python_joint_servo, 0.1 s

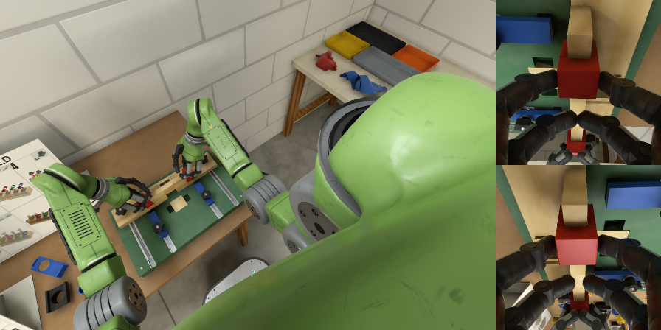R joints 2 -4 47 63 162 131 -42, 519 -89 128, 1 48 -88, -100 -1 -2, 27, tips 19 -22 147, 18 21 147, -18 11 144, -18 -11 144. L joints -4 -1 43 65 157 132 -37, 520 64 129, -1 -41 -91, 100 0 -1, 27, tips 18 21 146, 18 -22 147, -18 -8 142, -18 7 142. Torso joints 843. Base. Camera 87 -41 813, 39 -31 -87, -61 -79 0
right.servo_j([0.027, -0.061, 0.812, 1.093, 2.830, 2.280, -0.735])
right.gripper.move(0.027)
right.move_thumb(0.019, -0.022, 0.147)
right.move_index(0.018, 0.021, 0.147)
right.move_middle(-0.018, 0.011, 0.144)
right.move_ring(-0.018, -0.011, 0.144)
left.servo_j([-0.069, -0.012, 0.756, 1.135, 2.733, 2.308, -0.647])
left.gripper.move(0.027)
left.move_thumb(0.018, 0.021, 0.146)
left.move_index(0.018, -0.022, 0.147)
left.move_middle(-0.018, -0.008, 0.142)
left.move_ring(-0.018, 0.007, 0.142)
torso.move(0.843)
base.move(0.000, 0.000, 0.000)

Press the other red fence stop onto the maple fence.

right.servo_j([0.006, -0.064, 0.824, 1.092, 2.779, 2.288, -0.728])
right.gripper.move(0.012)
right.move_thumb(0.019, -0.013, 0.144)
right.move_index(0.016, 0.009, 0.143)
right.move_middle(-0.018, 0.010, 0.143)
right.move_ring(-0.018, -0.010, 0.143)
left.servo_j([-0.102, -0.011, 0.768, 1.129, 2.664, 2.314, -0.636])
left.gripper.move(0.012)
left.move_thumb(0.018, 0.010, 0.142)
left.move_index(0.018, -0.006, 0.142)
left.move_middle(-0.018, -0.007, 0.141)
left.move_ring(-0.018, 0.006, 0.141)
